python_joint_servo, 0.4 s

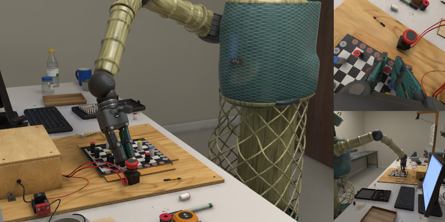R joints 112 4 27 70 4 -38 101, 924 65 54, 7 49 -87, 99 -13 0, 21. Torso joints 629. Camera 1755 967 562, -72 -63 -29, -66 75 1
arm.servo_j([1.962, 0.062, 0.478, 1.216, 0.070, -0.661, 1.760])
arm.gripper.move(0.021)
torso.move(0.629)

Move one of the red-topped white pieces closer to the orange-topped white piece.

arm.servo_j([1.972, 0.062, 0.477, 1.219, 0.071, -0.665, 1.763])
